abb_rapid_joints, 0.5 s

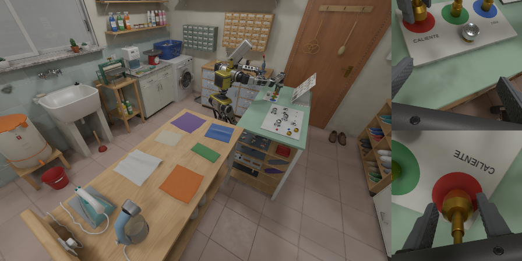R joints 79 32 -72 48 -105 92 -138, 593 -311 898, 0 0 -100, 46 89 0, 51. L joints 84 5 -92 56 -49 54 116, 519 -142 952, -11 -77 -63, -99 14 0, 110. Torso joints 390. Base. Camera -1332 -1322 1797, 44 64 -63, 83 -56 1
T_ROB_R: MoveAbsJ [78.7,32.1,-71.6,48.4,-105.4,92.5,-137.9], vmax, fine, tool0;
T_ROB_R: g_MoveTo 50.6;
T_ROB_L: MoveAbsJ [83.8,5.0,-91.6,55.7,-49.3,54.4,115.8], vmax, fine, tool0;
T_ROB_L: g_MoveTo 110.0;
Set_torso [390.1];
Set_base [0.0,0.0,0.0];

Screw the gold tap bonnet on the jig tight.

T_ROB_R: MoveAbsJ [78.8,32.1,-71.8,48.4,-105.2,92.4,-142.1], vmax, fine, tool0;
T_ROB_R: g_MoveTo 46.6;
